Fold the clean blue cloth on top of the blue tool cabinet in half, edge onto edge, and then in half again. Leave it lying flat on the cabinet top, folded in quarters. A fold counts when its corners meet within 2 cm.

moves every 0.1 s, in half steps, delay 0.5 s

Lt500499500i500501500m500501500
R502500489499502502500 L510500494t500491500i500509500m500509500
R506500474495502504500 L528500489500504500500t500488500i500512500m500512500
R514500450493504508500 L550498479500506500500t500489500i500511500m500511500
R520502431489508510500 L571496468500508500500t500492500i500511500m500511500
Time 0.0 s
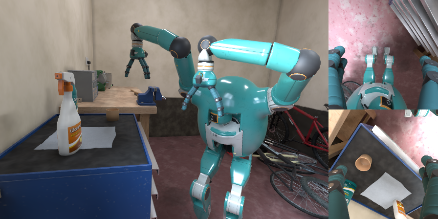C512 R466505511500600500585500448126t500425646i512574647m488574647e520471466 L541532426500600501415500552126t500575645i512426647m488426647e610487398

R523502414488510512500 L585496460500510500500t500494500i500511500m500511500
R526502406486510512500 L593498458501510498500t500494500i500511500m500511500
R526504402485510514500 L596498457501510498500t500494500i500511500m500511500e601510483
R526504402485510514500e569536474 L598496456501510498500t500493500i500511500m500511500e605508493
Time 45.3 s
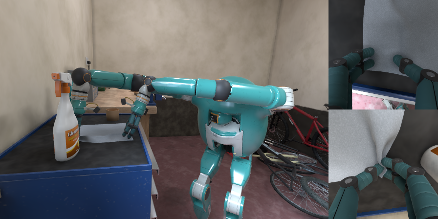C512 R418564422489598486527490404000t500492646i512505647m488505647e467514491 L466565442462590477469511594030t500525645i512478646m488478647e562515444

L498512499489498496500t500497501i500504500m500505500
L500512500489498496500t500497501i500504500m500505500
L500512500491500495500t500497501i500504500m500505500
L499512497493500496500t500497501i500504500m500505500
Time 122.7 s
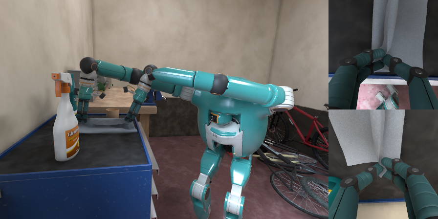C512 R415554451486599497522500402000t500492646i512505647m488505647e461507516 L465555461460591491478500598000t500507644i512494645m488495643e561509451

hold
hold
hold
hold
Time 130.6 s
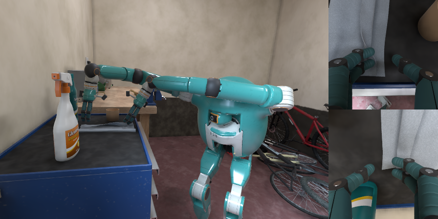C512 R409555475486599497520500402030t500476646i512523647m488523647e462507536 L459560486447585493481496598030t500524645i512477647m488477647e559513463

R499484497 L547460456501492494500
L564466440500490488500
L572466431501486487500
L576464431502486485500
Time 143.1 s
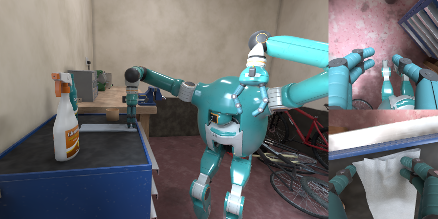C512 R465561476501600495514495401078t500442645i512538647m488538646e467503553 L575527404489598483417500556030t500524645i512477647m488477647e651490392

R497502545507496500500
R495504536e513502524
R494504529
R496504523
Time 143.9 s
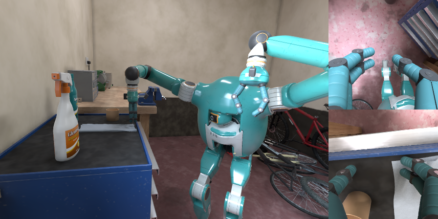C512 R463561494502600503520503402078t500442645i512538647m488538646e474501566 L575527404489598483417500556030t500524645i512477647m488477647e651490392

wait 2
Ri500515499m500493500
Ri500515499
Ri500513500m500495500
hold
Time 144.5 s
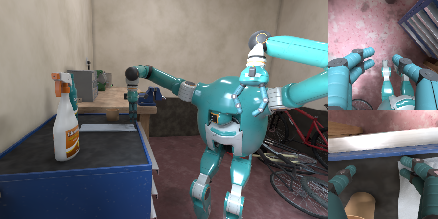C512 R463561496502600504520503402078t500442645i512538647m488538646e475501567 L575527404489598483417500556030t500524645i512477647m488477647e651490392

hold
Ri500501500
hold
hold
hold
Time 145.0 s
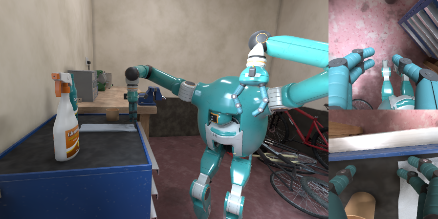C512 R463561496502600504520503402082t500442645i512552646m488532646e475501567 L575527404489598483417500556030t500524645i512477647m488477647e651490392

R498508496505498496500
R497516493509500493500
R499520495506500494500
R498516499
hold
R499508502
R494508499
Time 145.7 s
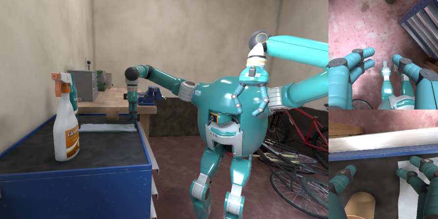C512 R463563495504600506521505402083t500442645i512554647m488532646e473501565 L576527404489598483417500556030t500524645i512477647m488477647e651490392

R489506498
R485506498
R482506499
hold
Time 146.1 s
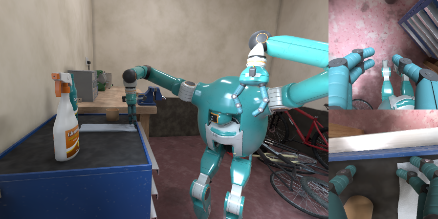C512 R463564495505600506521505402083t500442645i512554646m488531646e473501564 L576527404489598483417500556030t500524645i512477647m488477647e651490392

R496504500
R497498501
R496490500
R491484495
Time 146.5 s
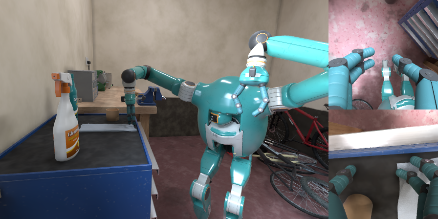C512 R460564494506600506521505402083t500442645i512554646m488530646e472501564 L576527404489598483417500556030t500524645i512477647m488477647e651490392

R487482490
R491488492
hold
hold
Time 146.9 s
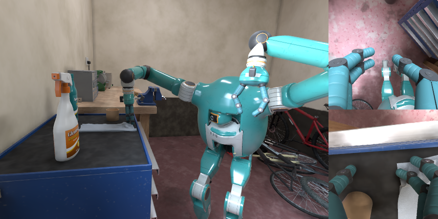C512 R459564494505600507521506402083t500442645i512554646m488531646e472501563 L575527404489598483417500556030t500524645i512477647m488477647e651490392

hold
Rt500503503
Rt500500502
Rt500498501
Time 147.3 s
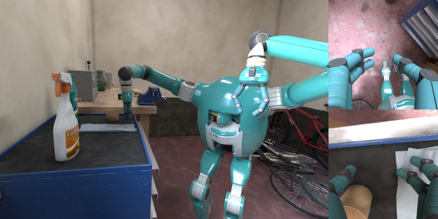C512 R457561493505600507521506402083t500442645i512554647m488531646e471502562 L575527404489598483417500556030t500524645i512477647m488477647e651490392

Rt500494500
Rt500494500
Rt500495500
Rt500495500
Rt500494499
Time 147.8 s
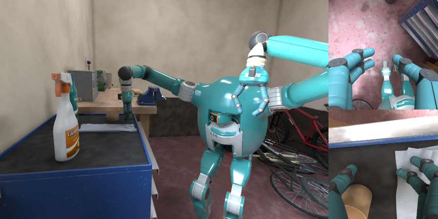C512 R457561493505600507521506402082t500443647i512554647m488531646e471502562 L575527404489598483417500556030t500524645i512477647m488477647e651490392

Rt500494499
Rt500494499
Rt500495499
Rt500495499
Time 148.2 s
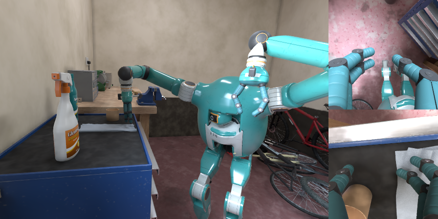C512 R457561493505600507521506402089t500436647i512554647m488531646e471502562 L575527404489598483417500556030t500524645i512477647m488477647e651490392

R502500501499500502500t500494498
R511504504498500508500t500494498
R521508508496500511500t500495498
R523512509495500509500t500495498
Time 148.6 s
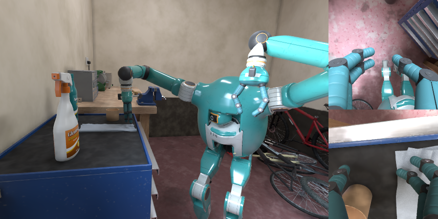C512 R457561493505600507521506402097t500428646i512554647m488531646e471502562 L575527404489598483417500556030t500524645i512477647m488477647e651490392

R521514508493500503500t500495498
R511514504t500496498
R503514502498500499500t500496498
R500512500t500496497
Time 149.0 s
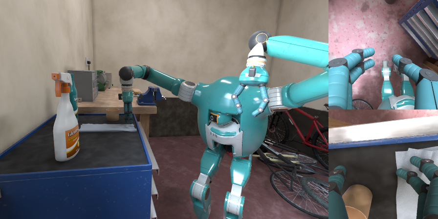C512 R460562494500600506520505402104t500421643i512554647m488531646e473501564 L575527404489598483417500556030t500524645i512477647m488477647e651490392

R501512503
R501512503t500498499
Rt500501501
R501512503503500499500t500501501
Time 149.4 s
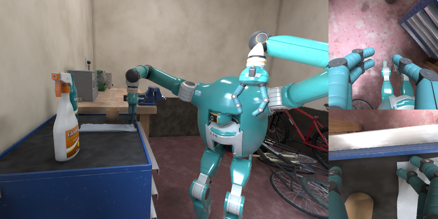C512 R462565495499600503520503402109t500416641i512554647m488531646e475500567 L575527404489598483417500556030t500524645i512477647m488477647e651490392

Rt500499500
Rt500499500
R500510500
R497510501m500500501
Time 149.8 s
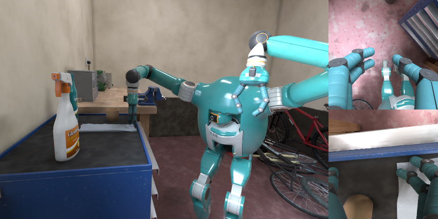C512 R462565495499600501520501402113t500412639i512554646m488531646e475500568 L576527404489598483417500556030t500524645i512477647m488477647e651490392

R495510501
R491510499503500499500
R488510500
R488508500
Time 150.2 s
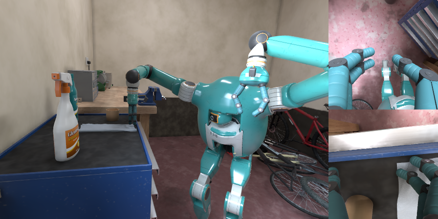C512 R462565495499600500520500402113t500412639i512554646m488531646e476500568 L576527404489598483417500556030t500524645i512477647m488477647e651490392

R488508500
R491508499
R493508500
hold
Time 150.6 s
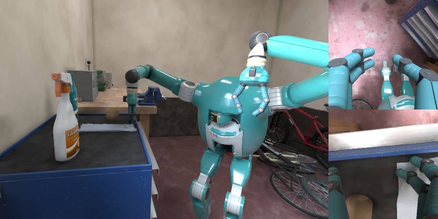C512 R461565494500600499520499402112t500412640i512554646m488530646e476500568 L576527404489598483417500556030t500524645i512477647m488477647e651490392

hold
hold
R496506500505500487500
R494504499509500473500
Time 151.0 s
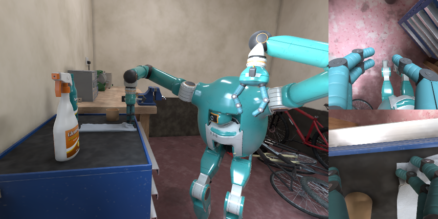C512 R460565494500600500520500402112t500412640i512555646m488530646e475500567 L576527404489598483417500556030t500524645i512477647m488477647e651490392

R494502499510500468500
R496502500509500470500
R497504501507500481500
Rm500502501
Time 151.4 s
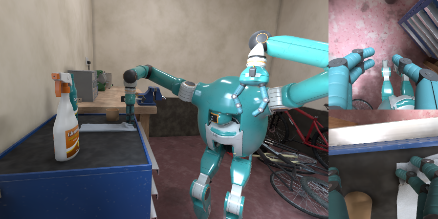C512 R459565494506600501521500402112t500412640i512554646m488530646e474501566 L576527404489598483417500556030t500524645i512477647m488477647e651490392

Rm500504502
Rm500505502
Rt500507503i500507500
Rt500503501m500506502
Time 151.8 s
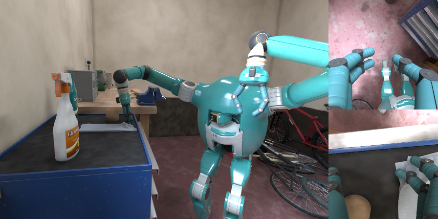C512 R459564494523597505521500402112t500412640i512554647m488529646e471502561 L575527404489598483417500556030t500524645i512477647m488477647e651490392

Rt500507503i500505500
Rt500518507m500507502
Rt500519508
Rt500517506m500507502
Rt500511503m500508502
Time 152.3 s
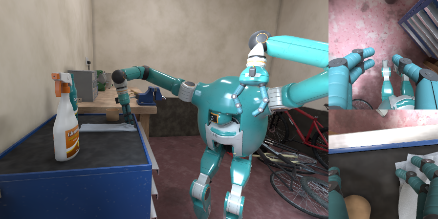C512 R459564494522597505520500402111t500417642i512560647m488530646e471502561 L576527404489598483417500556030t500524645i512477647m488477647e651490392

Rt500508501
Rt500506500m500508502
Rt500507500
Rt500508500m500509502
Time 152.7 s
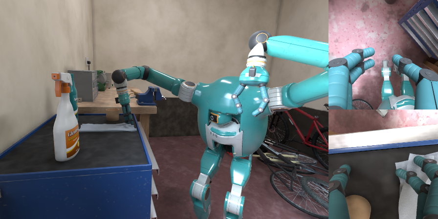C512 R459564494522597505520500402091t500437650i512560647m488530646e471502561 L576527404489598483417500556030t500524645i512477647m488477647e651490392

Rt500508500
Rt500508499
R500506500501498498500t500508499m500509502
R497508501502488497500t500508498
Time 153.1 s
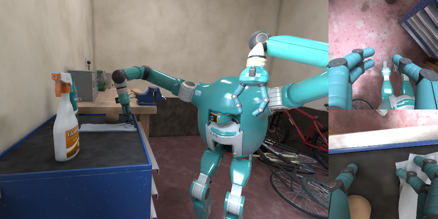C512 R459564494522597505520500402083t500445650i512560647m488531646e471502561 L576527404489598483417500556030t500524645i512477647m488477647e651490392

R493508500503478499500t500508498
R491508499503470499500t500508497m500507501
R491508499503468499500t500507497m500505501
R492508498502466501500m500503501
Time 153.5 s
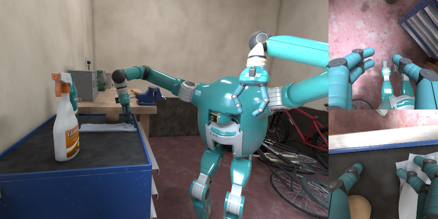C512 R459564494523597505521500402073t500455650i512560647m488532647e471502561 L576527404489598483417500556030t500524645i512477647m488477647e651490392

R492508498501468505500m500502501
R498508499496480514500m500501501
R503510502491492523500m500499500
R504512505488498528500
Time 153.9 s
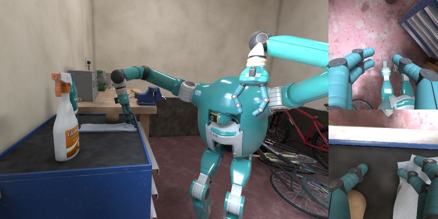C512 R457564494522597509539500408064t500466646i512560647m488533647e470503559 L576527404489598483417500556030t500524645i512477647m488477647e651490392

R502512504488500523500
R501510503494500515500
Rm500500501
hold
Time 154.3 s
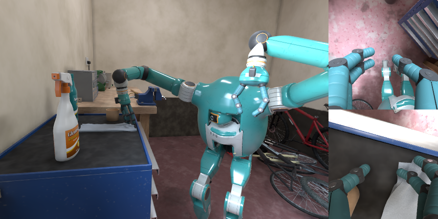C512 R456565494508600506553501415061t500468645i512560647m488531646e471502561 L576527404489598483417500556030t500524645i512477647m488477647e651490392

hold
Ri500487501
hold
Ri500488501
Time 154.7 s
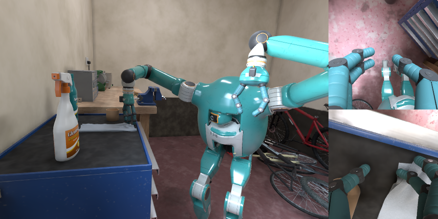C512 R457565494499600500553501415061t500468645i512561646m488531646e475500566 L576527404489598483417500556030t500524645i512477647m488477647e651490392

Ri500489500
hold
Ri500492500
hold
hold
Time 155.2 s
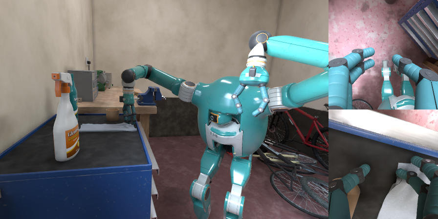C512 R457565494499600500553501415057t500468645i512553647m488530646e475500566 L576527404489598483417500556030t500524645i512477647m488477647e651490392

hold
R495508501503494499500
R493508500503486499500e495508497
R493508500503482502500
R495508501503482502500
